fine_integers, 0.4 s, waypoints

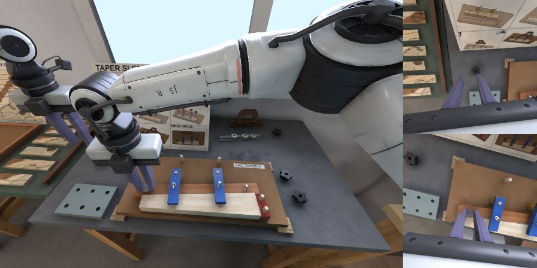R 353 157 68, 0 0 -100, 5 -100 0, 21. L 469 379 113, 0 0 -100, 5 -100 0, 35. Base. Camera 153 3 440, 74 3 -67, 3 -100 0
35340,15703,6828,-31401,-807,-7,2131,46915,37918,11318,-31381,-852,-46,3532,0,0,0

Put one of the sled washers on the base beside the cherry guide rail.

35378,15714,5518,-31398,-815,-31,0,46910,37917,11321,-31387,-861,-68,3532,2,-3,0
